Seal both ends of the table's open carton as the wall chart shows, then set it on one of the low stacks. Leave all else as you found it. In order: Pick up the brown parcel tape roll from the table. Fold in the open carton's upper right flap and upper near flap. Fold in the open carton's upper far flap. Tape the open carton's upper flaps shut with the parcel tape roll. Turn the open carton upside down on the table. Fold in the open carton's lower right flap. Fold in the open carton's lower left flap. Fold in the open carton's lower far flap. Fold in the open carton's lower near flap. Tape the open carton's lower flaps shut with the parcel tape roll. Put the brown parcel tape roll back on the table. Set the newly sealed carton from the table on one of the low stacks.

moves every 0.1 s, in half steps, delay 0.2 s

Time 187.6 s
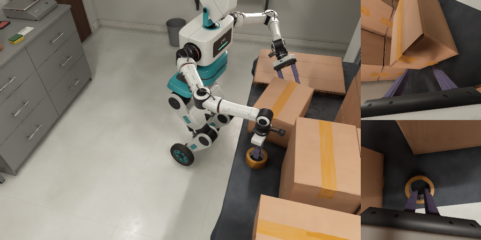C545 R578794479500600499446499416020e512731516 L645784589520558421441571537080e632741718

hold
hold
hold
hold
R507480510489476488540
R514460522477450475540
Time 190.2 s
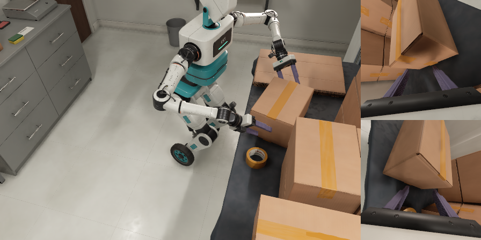C545 R591785506581558511557427462080e465736518 L645784588520558421441571537080e633741716

R526498518 L493500473
R518500519 L490498480
R513502518 L489498481
R512500521500498500500 L486498481
R516498528 L481496477
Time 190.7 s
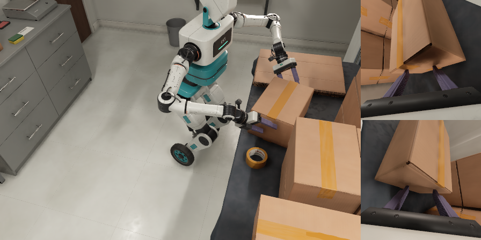C545 R597785510581558509557427462080e470738517 L645784581522559423441571538080e635743709

L478496476
hold
hold
R515468531 L475462479
R515438531 L475432479e509470491
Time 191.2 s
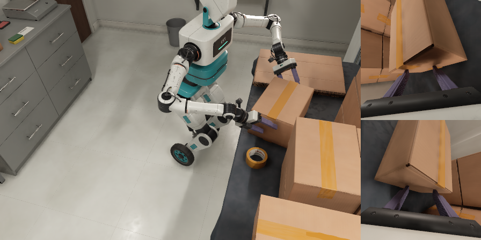C545 R597785509580559507557427463080e470737517 L645785581524560424441571537080e635744707

R515424531 L474418477e510460490
R512424531 L471420477e508468487
R506416523506492495500 L460412472e508472477
R499408513508492494500 L451406469491502504500e508472467
R491404509509492496500 L443400465489500505500e508464457
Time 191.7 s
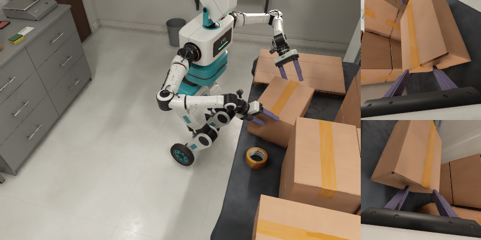C545 R596766509580560508559427465080e469733516 L644766580524561425442571539080e637734705

R487400507511492495500 L439398463490498507500
R482400498508494494500 L444400467492496506500
R482400498508494494500 L445398468
R482402498508494494500 L446398470491498504500
R484408499508494494500 L449404470491496504500
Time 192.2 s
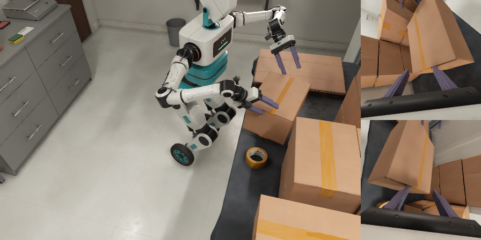C545 R588741504579560512561427468080e470728516 L632740575526561425440571537080e639721693

R495440506 L461440477
R506476515 L480476482
hold
hold
R511520519 L485520486
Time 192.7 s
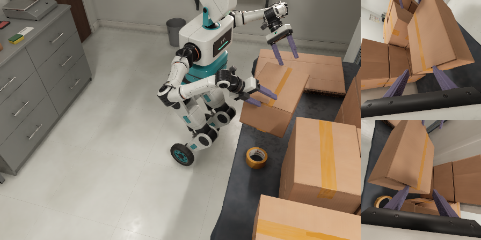C545 R585728501578560514561427469080e473726515 L627727573528561426440571536080e638714686

R511546519 L486546488
R511558519 L487556485
R511556519 L487554485e505532506
R511556519 L488554487e503530508
R512558521 L488556487
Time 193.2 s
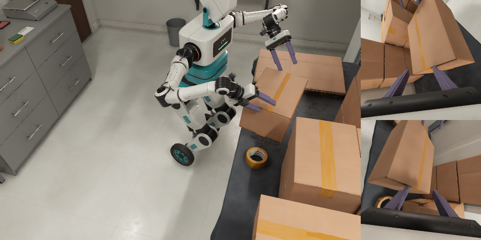C545 R585740501579560514561427469080e468729516 L627739573528560425440572535080e639720688

R512558521 L488556487
R511554522 L488554487
R511546522 L486546488
R512538521 L486534488
R511530522 L486526488
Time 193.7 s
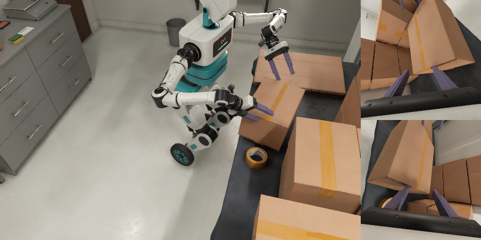C545 R585755501579560514561427469080e464731518 L627754573528560425440572535080e639728690

R511524522 L488524487
R512522521 L491524487
R514522522 L491524487
R515518524 L492524489
L491524487
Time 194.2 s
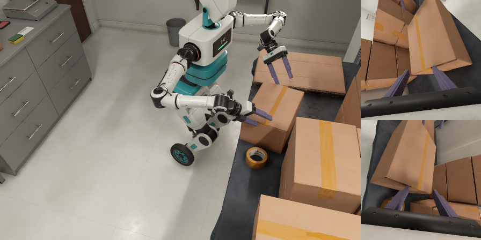C545 R584761501580559513560426469079e463732518 L626758573528559424440572534078e639731691

hold
hold
R511514519 L494518492
R507512513 L496514495
R502508506 L497508500
R496504501 L500504507
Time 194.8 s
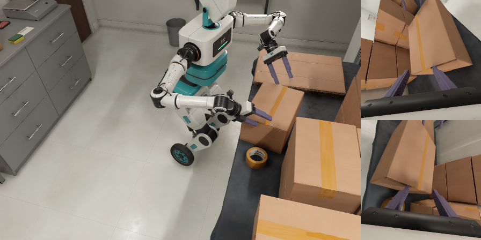C545 R584761500580559514560426469079e463732518 L627758573527558423439572533079e639731692

R487504489 L504502519
R482502478 L508502529
R480498475 L511500529
R482498478 L509502526
R491500487 L506500515
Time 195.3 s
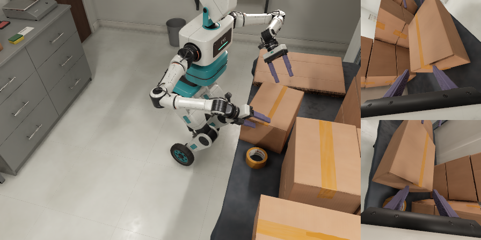C545 R581761497580558516560427467080e462732519 L628759578526558423439572533080e638732698

R498500494 L504500505
R500500497 L501500502
hold
R500500500
hold
hold
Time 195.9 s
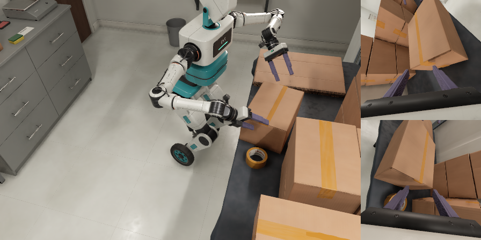C545 R580761495580558516560427467080e461732519 L629759580526558423439572533080e638732701

hold
L497480490e502482486
L495458479
L493452473
L491460470
L483476453
L474490437
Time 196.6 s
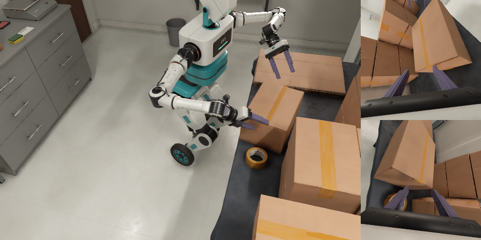C545 R580761495580558516560427467080e461732519 L627750575526559423438571533080e639726694

L471500430
L472502434
L481510457
L492520481
L498528494
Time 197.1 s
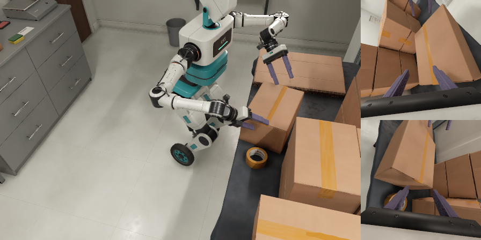C545 R579761495580558516560427467080e461732519 L621749558526559423439571533080e638725675

L499530498e501510502
L499524498
L500514500
L501500502
L501488504
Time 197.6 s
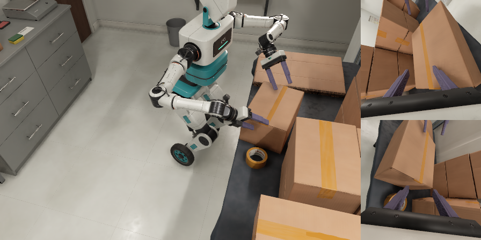C545 R580761495580558516560427467080e461731519 L620755557527558423439572533080e638728674

L503468508
L507456513
L520468535
L534484557
L542492571
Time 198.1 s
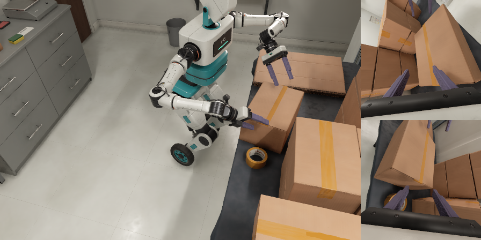C545 R579761495580558516560427467080e461731519 L623748561527558423439572533080e638724678

R500504500502498499484 L541496574500500503484
R503520500506492495500 L539506568497504510500
R508536501511488495500 L534520557492508520500
R512544499513486493500 L521546539487516539500
R510544500513484493500e530516491 L508562521478522555500
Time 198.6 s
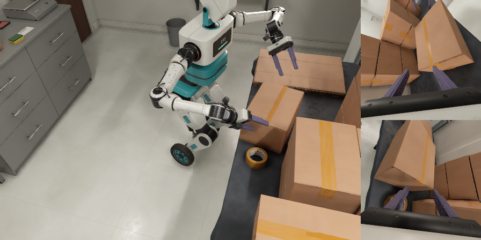C545 R580765495580555523559427467074e463733518 L633749580520558421434568533064e637729704

R507540500513486493500e535520490 L503564510475522560500
R507536500511488492500e531522492 L501556502475520558500
R504542499511486495500e538530495 L495556494475520558500
R508540497511484495500e550532494 L485560486473522562500
R507536500511488495500 L480558480471524566500
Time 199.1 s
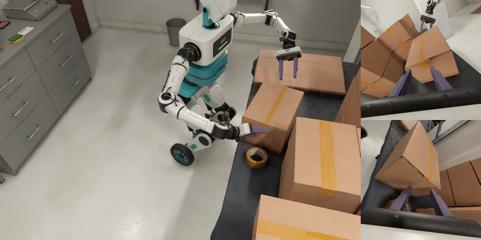C545 R582776495579546540559427466064e473740516 L634766583476537410413533537064e632746716

R503518500 L477554475471524566500
L479540478476518552500
R499500498500500500500 L488522487488508524500
R500500500 L496508495496502505500
hold
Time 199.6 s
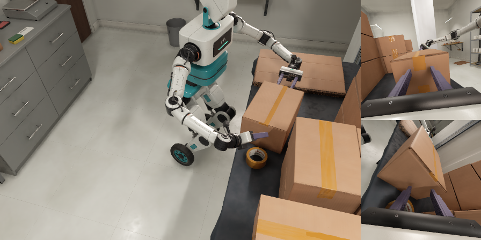C545 R583781495578541547559427466064e479744516 L629778578451499413413499549064e625770702

hold
hold
R496464501
R492426503
R491410504 L500500500
R494412505
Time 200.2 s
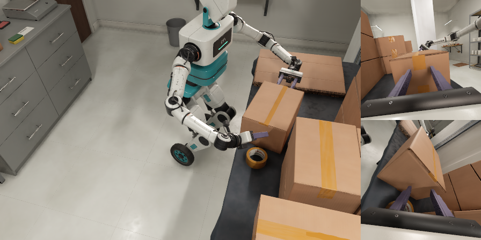C545 R583776495578541547559427466064e477741515 L630779578451499413413499549064e625771701

R500410503
R508410504
R520436525
R535466549
R546486568
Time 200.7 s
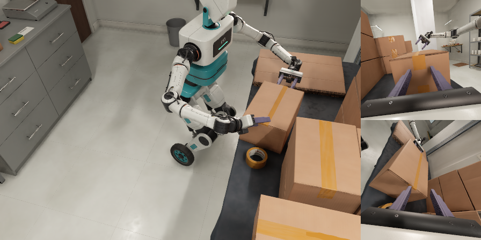C545 R583751497578541547559427466064e476735515 L630779578451499413413499549064e625771701

R552496576e502496499
R550502575
R544504567
R528518542
R511530515
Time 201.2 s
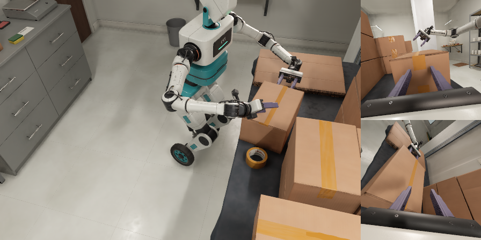C545 R595749516578542547559427466064e477735515 L630779578451499413413499549064e625771701

R501534502
R500534500
R500534500
R500532500
R500526500
